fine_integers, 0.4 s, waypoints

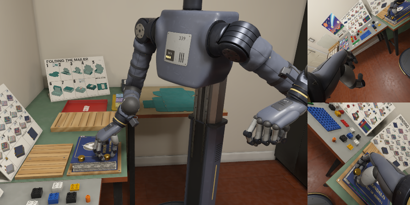R 377 -105 69, 0 0 -100, 95 -31 0, 23, tips 13 27 124, 24 66 125, 6 65 125, -10 43 56, -22 42 51. L 230 435 303, 0 0 -100, -88 48 0, 22, tips 16 -21 107, 17 -73 108, 6 -44 74, -10 -40 66, -21 -39 60. Base. Camera 823 685 631, -61 -71 -35, -76 65 2
37659,-10506,6885,-25429,-18432,-70,2335,1314,2724,12401,2398,6612,12491,601,6505,12469,-972,4329,5563,-2208,4197,5082,22967,43463,30303,-16092,26976,-15,2212,1637,-2107,10675,1655,-7267,10766,603,-4371,7414,-996,-3995,6600,-2098,-3876,5996,0,0,0

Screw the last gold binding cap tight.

37707,-10689,6895,-16971,-26401,58,3573,1520,2118,12403,2395,7145,12492,604,7206,12467,-964,4108,6318,-2127,3941,5662,22952,43455,30316,-16091,26974,-11,2194,1606,-2100,10687,1658,-7272,10762,605,-4364,7365,-1002,-3984,6519,-2080,-3916,5960,-2,-12,-3
